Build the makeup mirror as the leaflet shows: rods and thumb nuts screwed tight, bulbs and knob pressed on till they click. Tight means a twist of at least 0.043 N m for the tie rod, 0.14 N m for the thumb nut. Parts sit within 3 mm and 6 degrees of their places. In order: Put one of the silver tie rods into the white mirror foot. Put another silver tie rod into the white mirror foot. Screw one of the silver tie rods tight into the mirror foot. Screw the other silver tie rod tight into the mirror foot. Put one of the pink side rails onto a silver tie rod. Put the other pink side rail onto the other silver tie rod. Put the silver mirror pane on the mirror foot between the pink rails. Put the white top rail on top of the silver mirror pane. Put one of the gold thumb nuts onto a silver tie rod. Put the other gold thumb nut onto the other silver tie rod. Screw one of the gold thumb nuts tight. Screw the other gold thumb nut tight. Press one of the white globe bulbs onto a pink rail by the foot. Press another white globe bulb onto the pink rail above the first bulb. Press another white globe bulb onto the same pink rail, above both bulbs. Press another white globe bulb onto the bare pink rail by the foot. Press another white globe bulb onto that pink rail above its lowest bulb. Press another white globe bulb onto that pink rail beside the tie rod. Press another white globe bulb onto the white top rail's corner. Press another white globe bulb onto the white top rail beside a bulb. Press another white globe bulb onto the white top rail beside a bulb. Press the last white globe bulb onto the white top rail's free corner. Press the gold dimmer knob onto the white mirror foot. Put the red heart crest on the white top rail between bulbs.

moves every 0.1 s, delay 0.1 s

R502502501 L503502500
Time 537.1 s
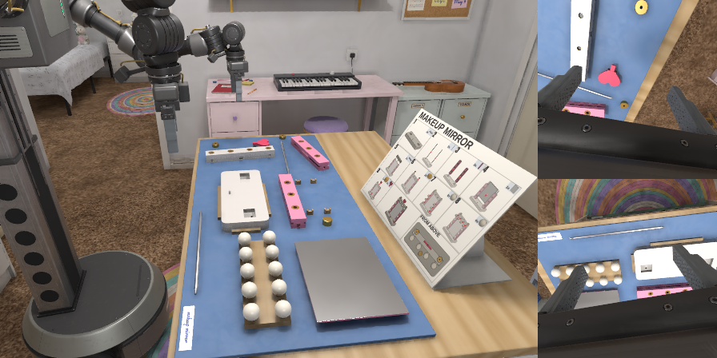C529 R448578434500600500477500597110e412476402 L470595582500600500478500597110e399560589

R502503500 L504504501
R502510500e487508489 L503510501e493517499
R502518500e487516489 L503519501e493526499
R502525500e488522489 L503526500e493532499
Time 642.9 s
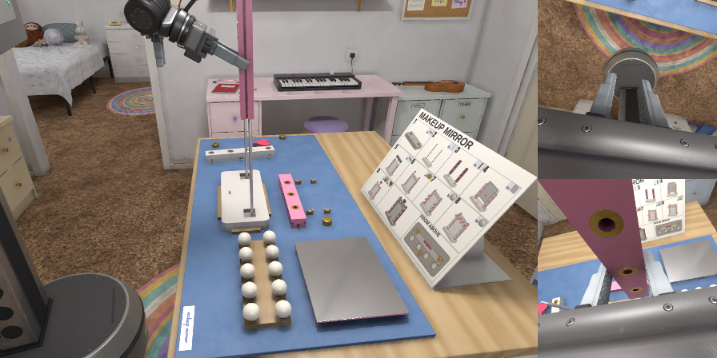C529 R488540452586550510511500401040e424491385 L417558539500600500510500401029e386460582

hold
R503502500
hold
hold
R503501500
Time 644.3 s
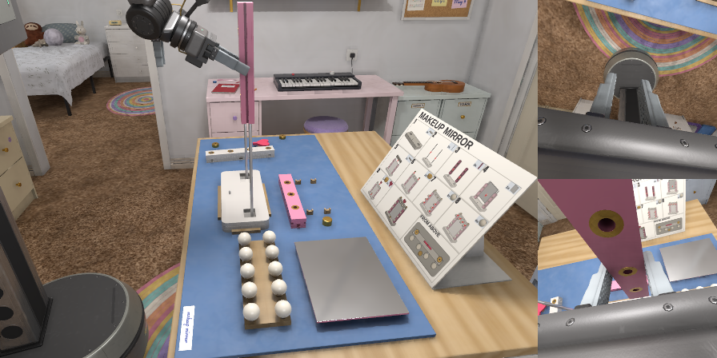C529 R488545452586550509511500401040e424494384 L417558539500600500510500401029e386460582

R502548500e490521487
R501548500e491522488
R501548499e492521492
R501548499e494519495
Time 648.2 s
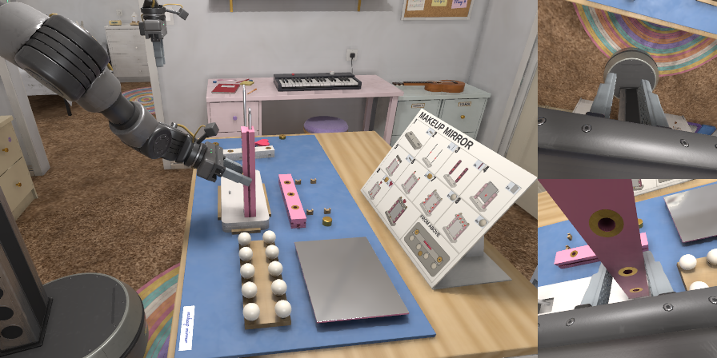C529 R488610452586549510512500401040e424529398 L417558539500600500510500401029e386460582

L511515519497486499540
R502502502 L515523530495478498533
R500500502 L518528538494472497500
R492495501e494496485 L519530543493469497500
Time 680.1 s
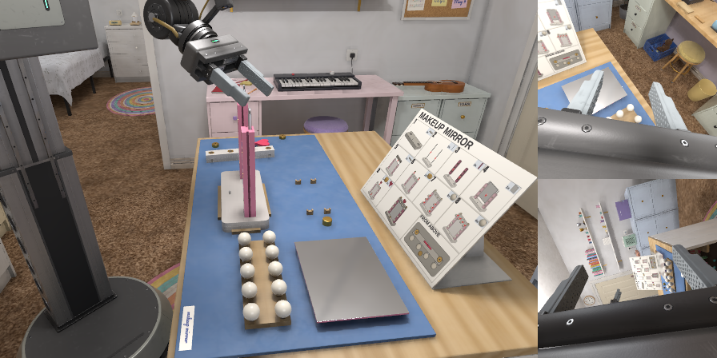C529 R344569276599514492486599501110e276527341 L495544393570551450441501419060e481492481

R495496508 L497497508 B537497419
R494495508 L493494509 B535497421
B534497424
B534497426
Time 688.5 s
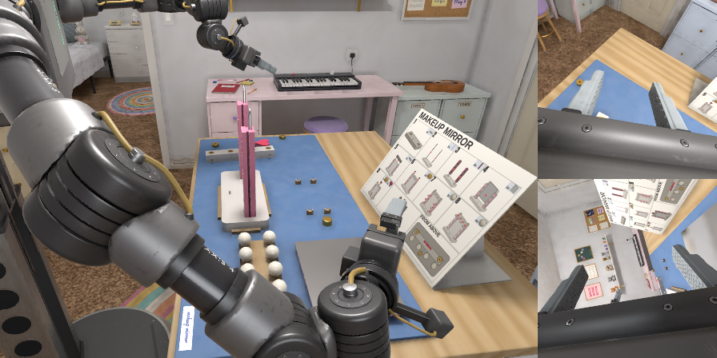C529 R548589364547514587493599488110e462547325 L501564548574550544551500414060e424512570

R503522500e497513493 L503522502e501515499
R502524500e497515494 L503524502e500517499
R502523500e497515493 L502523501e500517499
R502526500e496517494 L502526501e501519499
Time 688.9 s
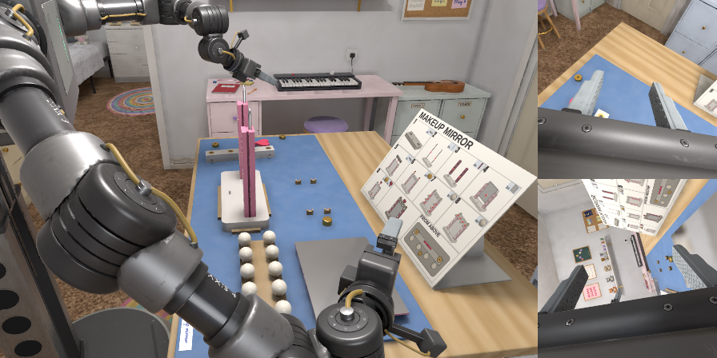C529 R548599364547514587493599488110e462556325 L501573549574550544551500414060e424520570

R502523499e496515493 L502523501e501517499
R502524499e496516494 L502524502e500518499
R502523500e497514493 L502523501e500516499
R502524500e497516494 L502524501e501518499
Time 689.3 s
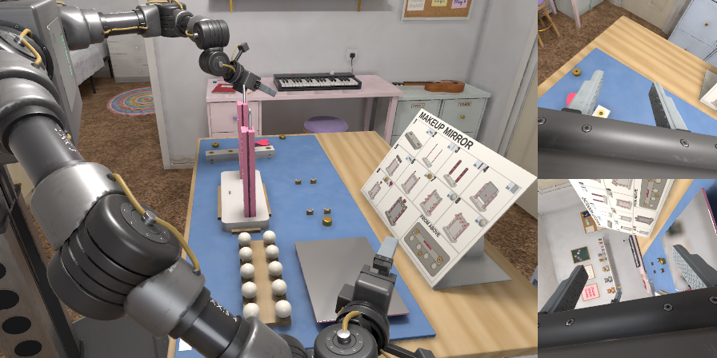C529 R548607364547514587493599488110e462565325 L501582549574550544551501414060e424530570

R502524500e497515494 L503524501e501518499
R502523499e496515494 L503523502e500517499
R502522500e496513493 L502522502e500515499
R502518500e496509491 L502518501e501512499
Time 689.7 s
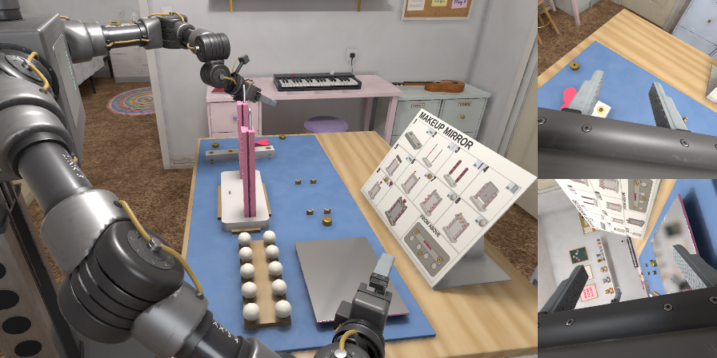C529 R548616364547514587493599488110e462574325 L501591549574550544551501414060e424539570

R502512500e497504490 L502513501e501508499
hold
R501503499
hold
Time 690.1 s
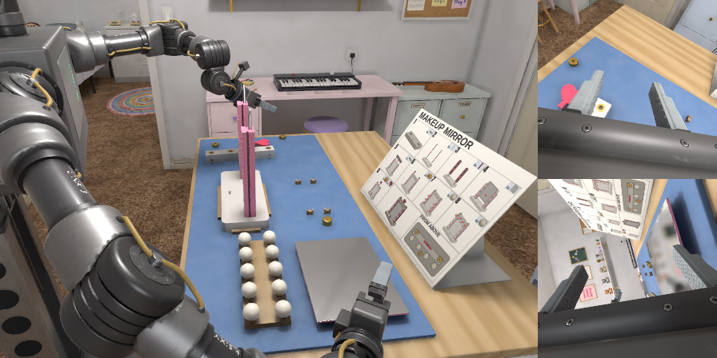C529 R549620364547514587493599488110e462578324 L501595549574550544551500414060e424544570

R501504500
hold
hold
R499509501
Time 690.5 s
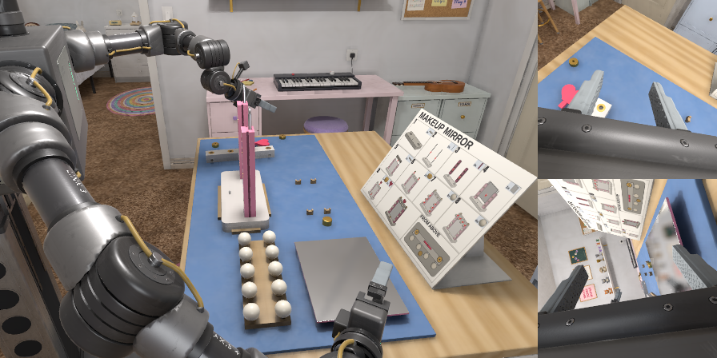C529 R548620364547514587493599488110e462578324 L501595549574550544551500414060e424544570

R495515502500501500500
R493518503
R494516502500501500500
R497511502
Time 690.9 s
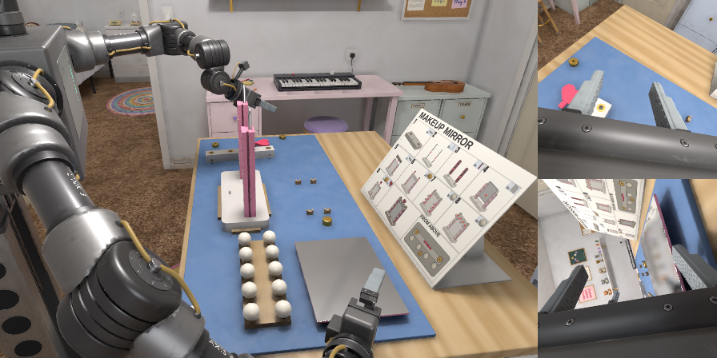C529 R546625365548514587493599488110e461580324 L501595549574550544551500414060e424544570

hold
hold
hold
R503504501
R504507503
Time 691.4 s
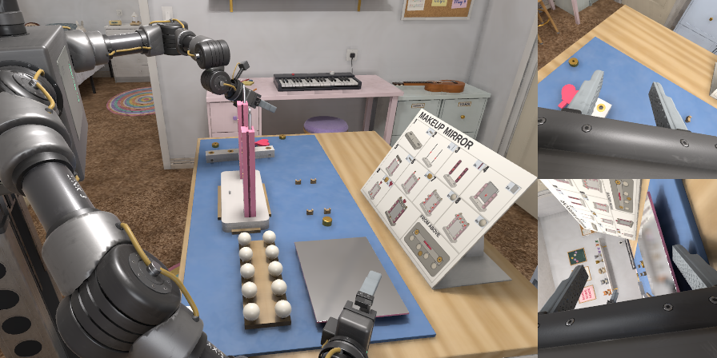C529 R545626365548514587493599488110e460581324 L501595549574550544551500414060e424544570

R505508505499501501500
R505507504
R504505502
hold
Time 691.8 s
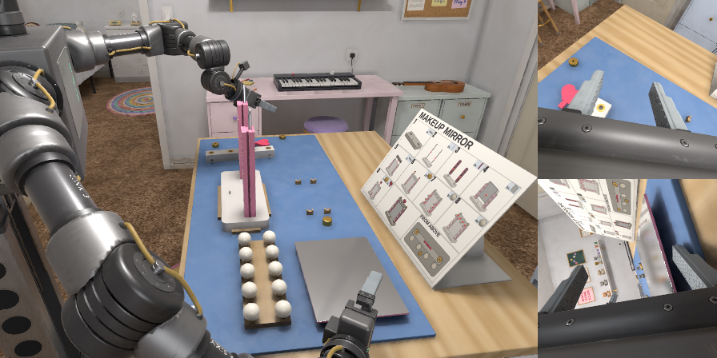C529 R546628367549515586493599487110e461581325 L501595549574550544551500414060e424544570

hold
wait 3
R503503502
R504503503
R504503505
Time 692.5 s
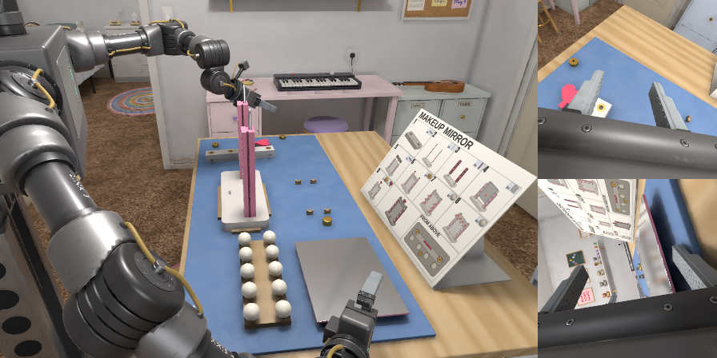C529 R546628367549515586492599487109e461582325 L501595549574550544551500414060e424544570

R505503506
R505502506
R505502506
R505503505
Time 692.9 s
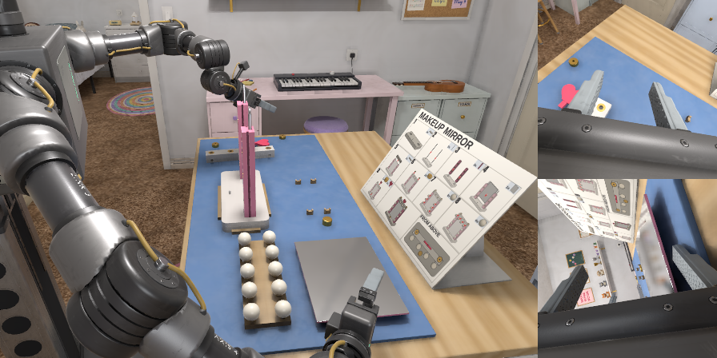C529 R548628369549515586492599487110e462581326 L501595549574550544551500414060e424544570

R505502504
R505502505
R505503505
R505503505
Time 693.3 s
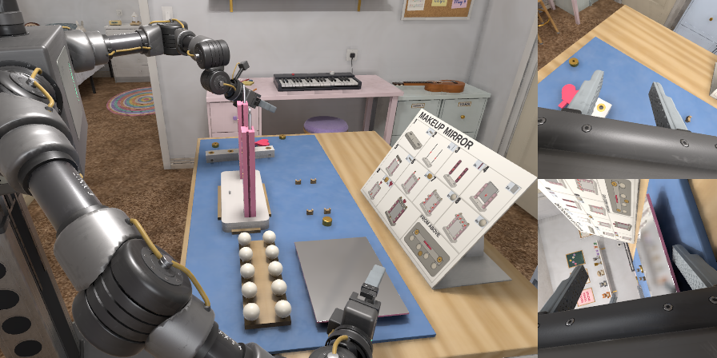C529 R549628371549515586492599487109e463581327 L501595549574550544551500414060e424544570

R505502505
R505502505
R505502505
R504502505
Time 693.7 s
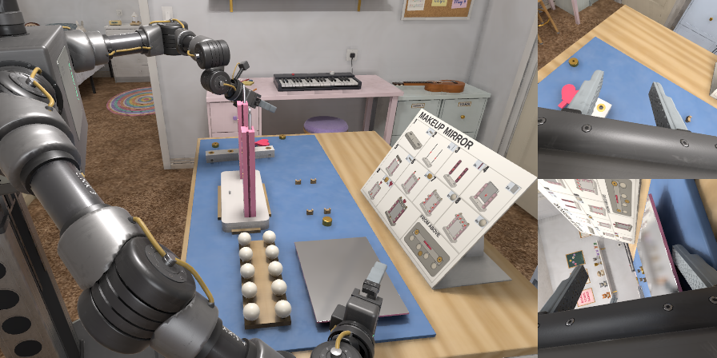C529 R550628373549515586492599487109e464581327 L501595549574550544551500414060e424544570

R504502505
R505502504
R505503505
hold
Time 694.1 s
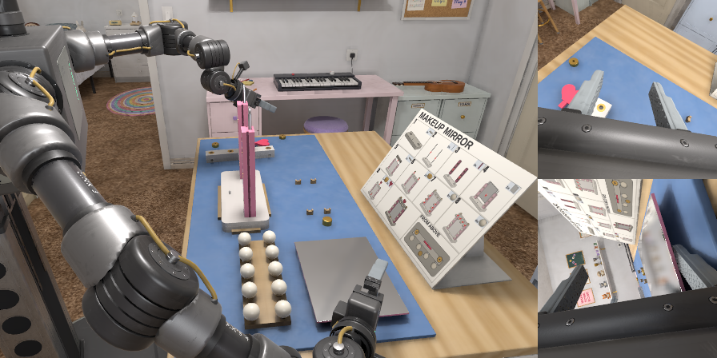C529 R551628375549515586492599487110e465581328 L501595549574550544551500414060e424544570

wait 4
R502503500
hold
hold
R502503500500500500460
R502503500500500500460
R502503500500500500460
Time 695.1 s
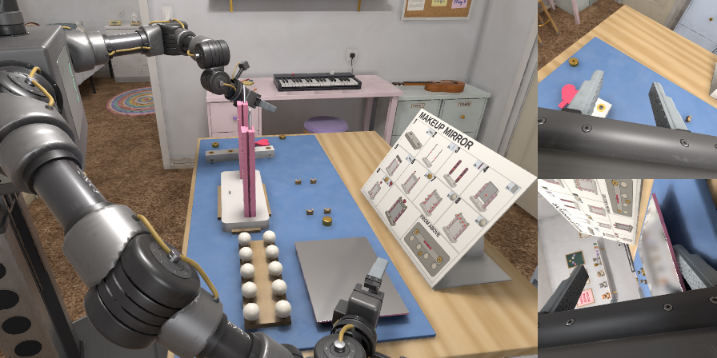C529 R551628376549515586493599487109e465582329 L501595549574550544551500414060e424544570

R502503500501500500460
R502502499500500500460
R502501500500500500460
R502501500500500500460
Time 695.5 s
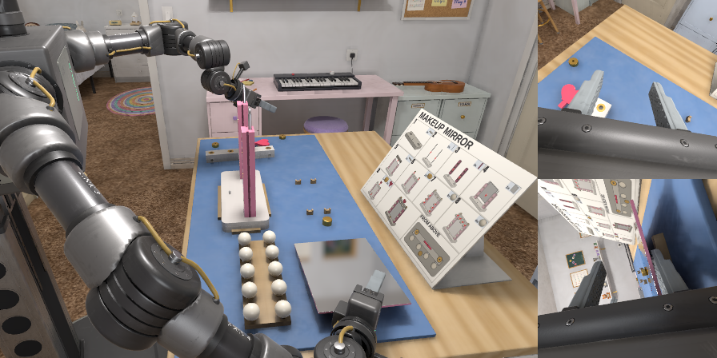C529 R551629376549515586493599487052e465582329 L501595549574550544551501414060e424544570

R502502500500500500460
R502502499500500500470
hold
hold
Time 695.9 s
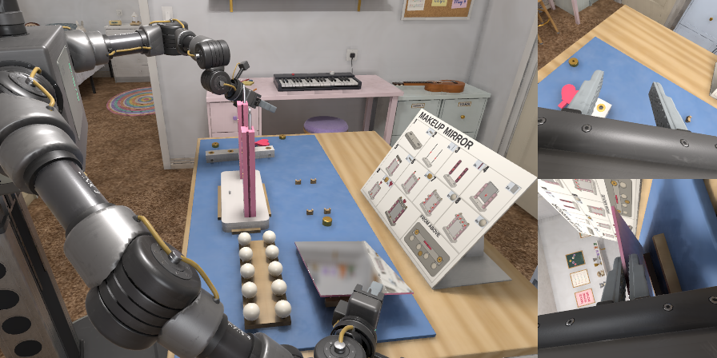C529 R551629376549515586492599487004e465582329 L501595549574550544551501414060e424544570

hold
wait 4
R501501500
hold
hold
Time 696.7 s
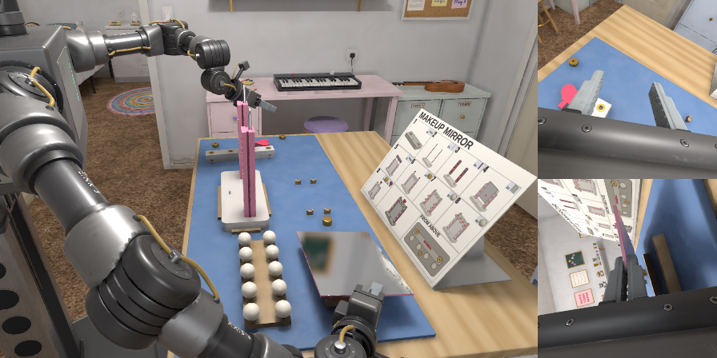C529 R551628376549515586493599487004e465582329 L501595549574550544551501414060e424544570

hold
R501491501 L498497495494496500540e506465488
R500481502500499500500 L492491489488491500540e510444477
R497474505498498499500 L486482483482486500540e508434471
R493474510496496499500 L481479479477482500540e502437471
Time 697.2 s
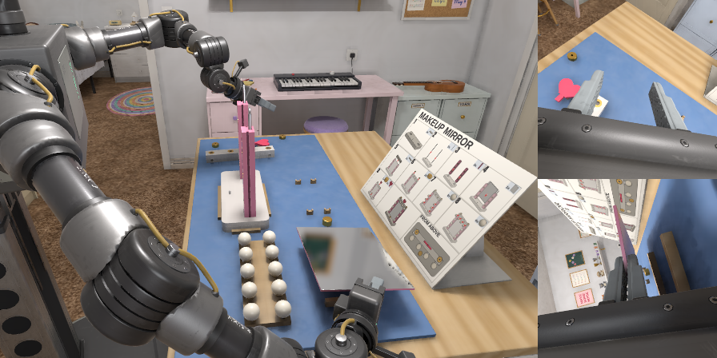C529 R552624377549515586493599486004e465577327 L500593546572554544555493417060e426533566

R488469521492493498500 L479476476474479500535e496435471
R482465531488489497500 L478477474473478500500e490438473
R478462537486487496500 L477476473473478501500e484440473
R475461539485486496500 L477475472474477501500e479442474
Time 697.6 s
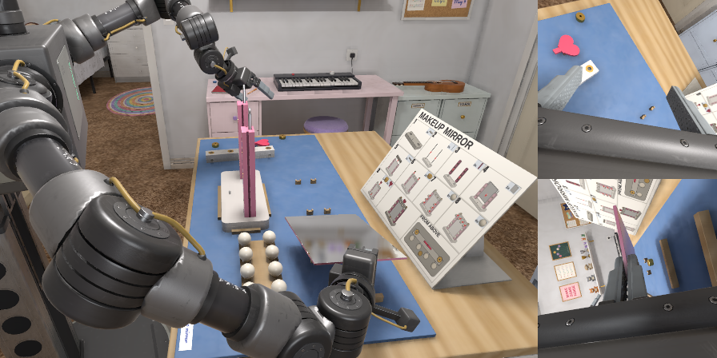C529 R547612384541524588498597474004e463559319 L491583536561567541575467442110e426510555

R474462540484486495500 L477475472476476501500e476445473
R475463539483486494500e492476493 L478476472477475502500e474449473
R477463538482487493500 L479477473478474503500e475457477
R478461537481487491500 L479476472478473503500e479469485
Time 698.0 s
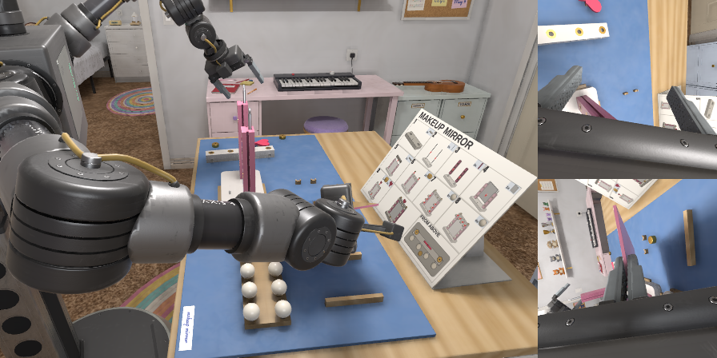C529 R536596400527543586513587453004e461546316 L481572525548580534587454484110e418490545

R479461537481487490500 L479477472480473504500e482477490
R480461537481487490500 L479477473481472504500e480476487
R480462537482488489500 L478475473482472505500e480477486
R480462537482488488500 L477474471483471505500e481480488
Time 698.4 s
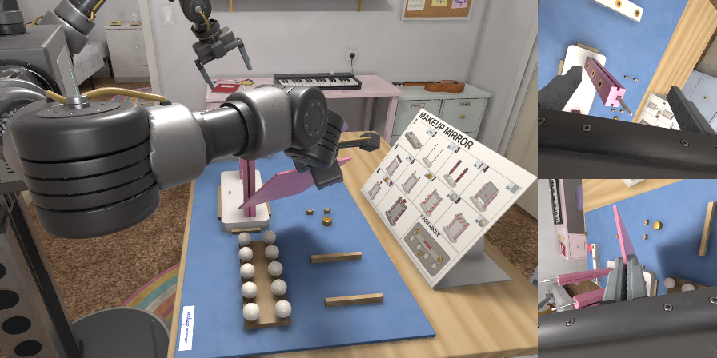C529 R526580414520562576535568435004e465534321 L472562514533591526586460531110e411480539

R481464536483488487500 L477474470485470506500e481480484
R483464535483488486500 L478474469486469507500e483481482
R485465533484488485500 L478475469488470508500e484482481
R486463532485488485500 L478475470489470508500e484484482
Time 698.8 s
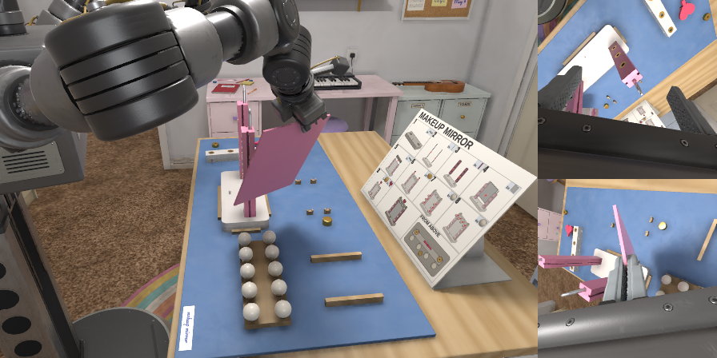C529 R517565429522576561558540429004e471517334 L463551502517597516565476572110e406473532

R485461533485487485500 L478475470489469508500e485487486
R485458534486486485500 L478476473490471508500e486489491
R488454533490483488500 L482480480492477507500e486490494
R491449531494480492500 L488486486494484505500e488492497
